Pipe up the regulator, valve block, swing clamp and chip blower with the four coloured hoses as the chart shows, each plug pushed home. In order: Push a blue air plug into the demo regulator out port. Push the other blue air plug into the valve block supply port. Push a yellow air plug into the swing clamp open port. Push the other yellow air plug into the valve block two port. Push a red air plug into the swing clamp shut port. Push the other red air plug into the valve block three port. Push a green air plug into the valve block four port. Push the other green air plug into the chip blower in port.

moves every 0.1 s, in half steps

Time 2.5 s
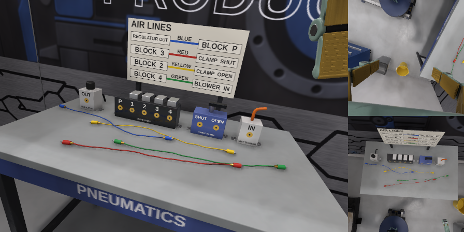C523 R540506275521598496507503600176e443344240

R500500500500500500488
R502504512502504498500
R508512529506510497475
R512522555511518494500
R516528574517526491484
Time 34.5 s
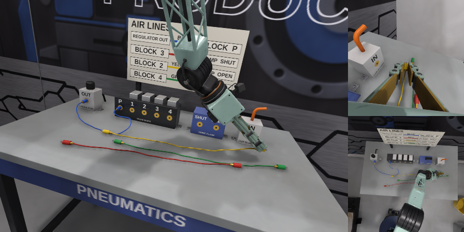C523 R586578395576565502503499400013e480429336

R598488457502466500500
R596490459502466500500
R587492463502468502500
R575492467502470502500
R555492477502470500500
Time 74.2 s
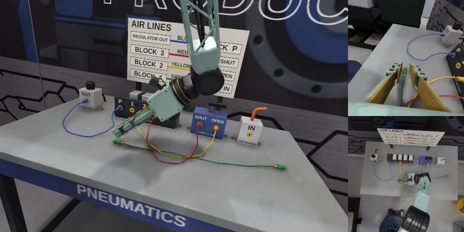C523 R464580400426566514518500598027e484430333

hold
hold
hold
R502514500500504500500
R502530500500508500500
R500536500
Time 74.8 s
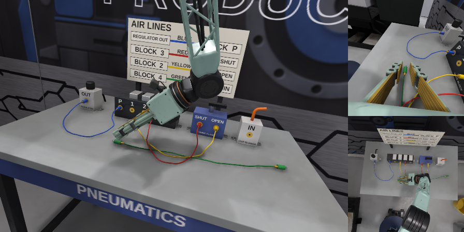C523 R464584400426566516521500598027e485432333

R496532499
R496524501
R498514500
R500506500
hold
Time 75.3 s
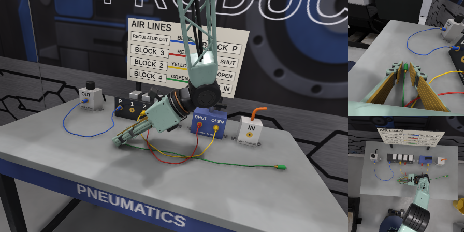C523 R464589400426565516522500598027e486436335

hold
R500500500500502500473
hold
hold
hold
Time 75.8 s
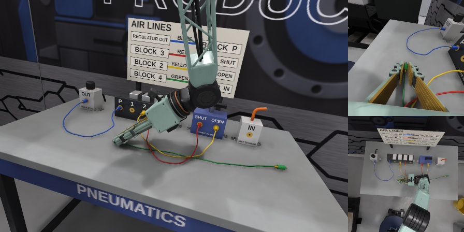C523 R464589400426566517523500597014e486435334

hold
hold
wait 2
R502466502500502500500
R505432503500508500500
R514426510500520498500
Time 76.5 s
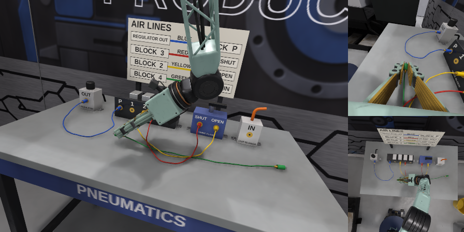C523 R465580401428566521528500596013e485429332

R519446517500530500500
R524468520500534502500
R529480523502536502500
R531490525502536502500
R531496523500536500500
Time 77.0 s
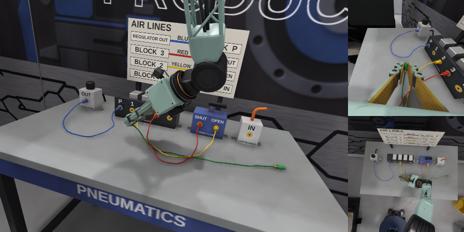C523 R472573407438565543557500582013e485418324

R531500523500536500500
R531500523500538498500
R531500523502538498500
R530500521502538498500
R531500523500538498500
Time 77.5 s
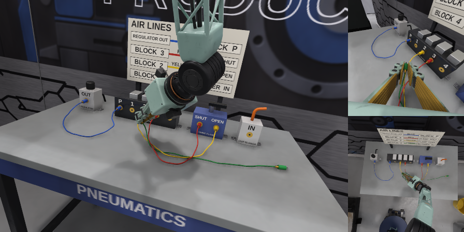C523 R480573413456565562582501558013e484413321

R531500523500538498500
R531500523500538498500
R531500523500536498500
R529500523499536496500
R529504523499538496500
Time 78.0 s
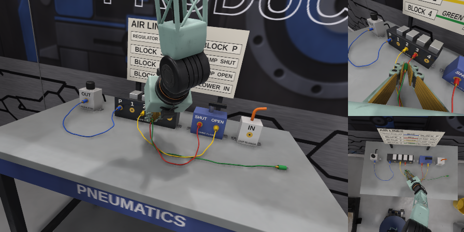C523 R489573419478565573596501528013e479409322

R529508523499540496500
R529512523500538498500
R529514523500538498500
R531516523499538496500
R526516521499538496500
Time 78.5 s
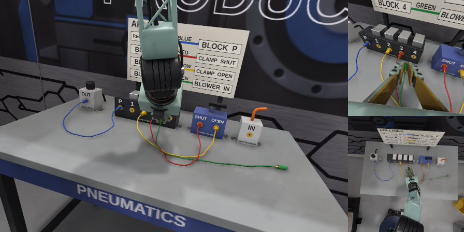C523 R497577425504566575600502494013e472410328

R521512516499536496500
R515508513499528496500
R510504508499520496500
R505502505
hold
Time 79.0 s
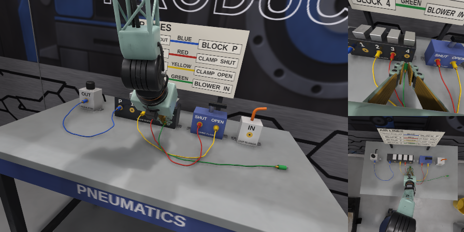C523 R500579427518566573597500476013e465411333

hold
hold
hold
R503498514500502500500
R505498528
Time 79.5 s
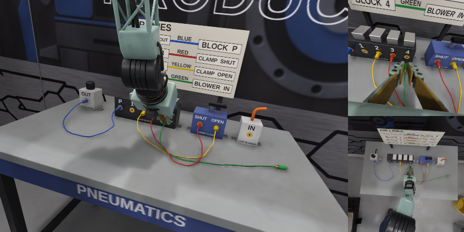C523 R500578429519566573597500475013e465411334

R506500531
R507498525
R505498517
R505500513
R503500514
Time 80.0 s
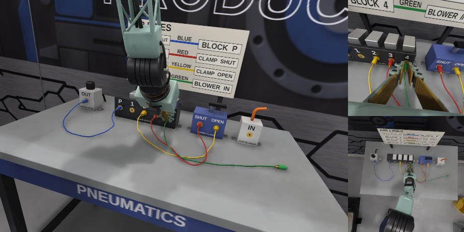C523 R502578435519566573597500475013e464413336

R503500514502500500500
R503500514
R505500517
R505500517
R506500519
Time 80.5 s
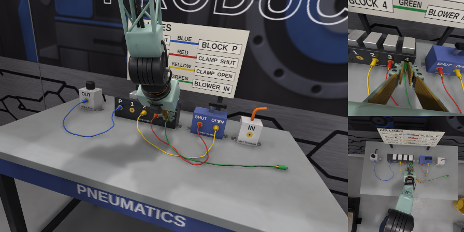C523 R503578437519567572597500475013e464414336

R503500516
hold
hold
R501500504
R499500496
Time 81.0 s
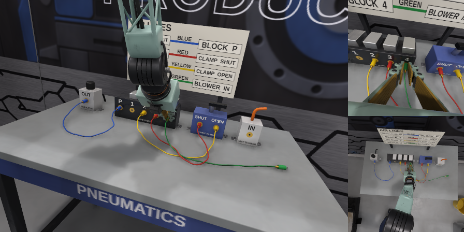C523 R502579437519566573597500475013e463414336

hold
R499498496
hold
hold
R497500496500500498513
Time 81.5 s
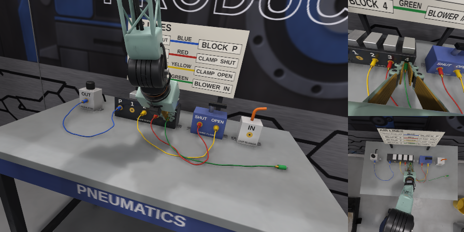C523 R502578437520565573597500475013e464414336

hold
hold
R500500498500500502500
hold
hold
